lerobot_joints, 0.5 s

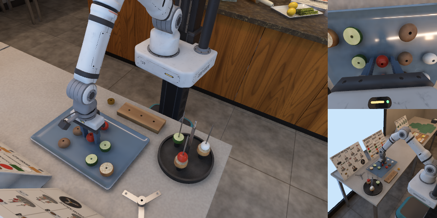R joints -7 48 99 0 33 1, 613 68 22, 0 0 -100, 11 -99 0, 46. Torso joints 522. Base. Camera 931 534 708, -63 -35 -70, -57 82 10
{"j1.pos": -7.0, "j2.pos": 47.8, "j3.pos": 98.8, "j4.pos": 0.2, "j5.pos": 33.4, "j6.pos": 0.6, "grip.pos": 41, "t1.pos": 522.3, "forward.pos": 0.0, "left.pos": 0.0, "turn_left.pos": 0.0}

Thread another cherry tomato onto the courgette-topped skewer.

{"j1.pos": -7.0, "j2.pos": 47.7, "j3.pos": 98.7, "j4.pos": 0.2, "j5.pos": 33.5, "j6.pos": 0.6, "grip.pos": 34, "t1.pos": 522.3, "forward.pos": 0.2, "left.pos": 0.0, "turn_left.pos": 0.0}
